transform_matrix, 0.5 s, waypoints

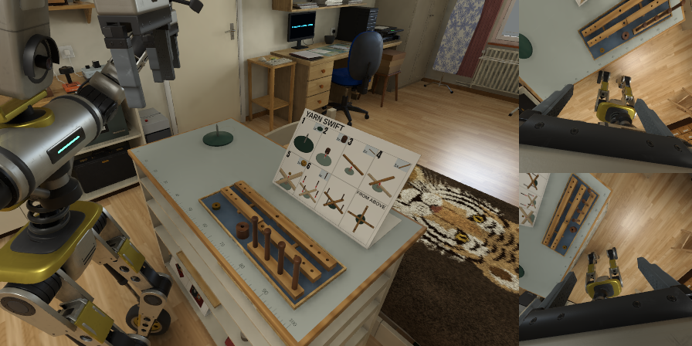R 386 -115 530, 0 0 -100, 0 -100 0, 110. L 298 167 474, 0 0 -100, 0 -100 0, 110. Base. Camera 573 -521 661, -7 82 -57, 100 8 0
right matrix: 1.000 0.000 0.000 0.386 0.000 -1.000 0.000 -0.115 0.000 0.000 -1.000 0.530; gripper: 0.110
left matrix: 1.000 0.002 0.001 0.298 0.002 -1.000 -0.001 0.167 0.001 0.001 -1.000 0.474; gripper: 0.110
base: 0.000 0.000 0.000

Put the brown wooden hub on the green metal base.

left matrix: 0.998 0.069 0.000 0.307 0.069 -0.998 0.000 0.176 0.000 0.000 -1.000 0.444; gripper: 0.098
